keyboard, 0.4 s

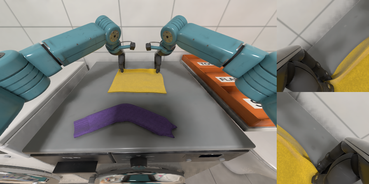R 106 241 481, 0 100 -2, 0 2 100, 1, tips 16 34 125, 21 49 125, 4 50 125. L -91 241 490, 0 100 -2, 1 -2 -100, 0, tips 15 -33 125, 21 -48 125, 3 -46 123. Base. Head 0 40. Camera 259, 0 65 76, 100 0 0

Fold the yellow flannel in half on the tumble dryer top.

R> r30 s7 i2 x1 middle 0 -1 0 L> a1 r31 s8 i2
